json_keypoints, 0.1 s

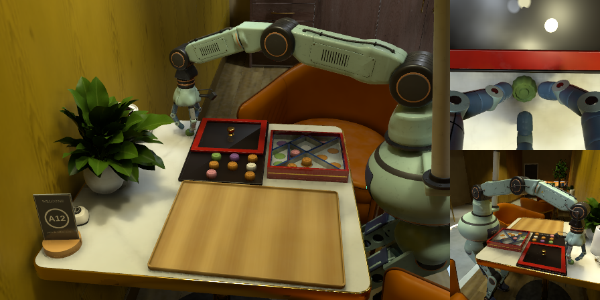R 660 -123 786, 0 0 -100, 34 94 0, 32, tips 0 -24 147, 21 12 147, -21 12 146. Base. Camera 93 1235 1538, 26 -82 -50, -96 -29 -2
{"arm": {"points": [659.6, -122.8, 906.0, 650.8, -147.5, 786.1, 668.3, -98.6, 786.0], "thumb": [0.0, -23.9, 146.6], "index": [20.9, 11.9, 146.9], "middle": [-20.8, 11.7, 146.5]}, "base": [0.0, 0.0, 0.000]}

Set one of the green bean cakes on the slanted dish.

{"arm": {"points": [659.9, -123.7, 903.0, 650.7, -149.9, 783.1, 669.3, -98.1, 783.0], "thumb": [0.0, -25.9, 146.6], "index": [22.9, 12.9, 146.9], "middle": [-22.8, 12.7, 146.5]}, "base": [-0.2, 0.1, 0.000]}
